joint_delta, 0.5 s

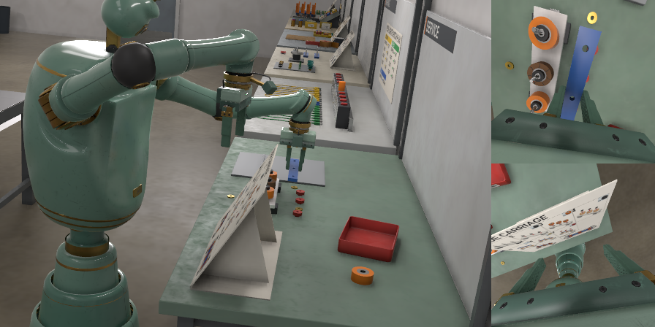R joints 129 33 -102 98 -100 113 -155, 452 -146 350, 0 0 -100, 0 -100 0, 110. L joints 58 51 -38 81 113 -133 -15, 515 417 125, -2 -1 -100, 99 17 -2, 30. Torso joints 348. Base. Camera 856 -1664 769, -22 93 -30, 96 26 9

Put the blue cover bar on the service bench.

R500501500500501500500500 L588305514104208705187486 B500500500
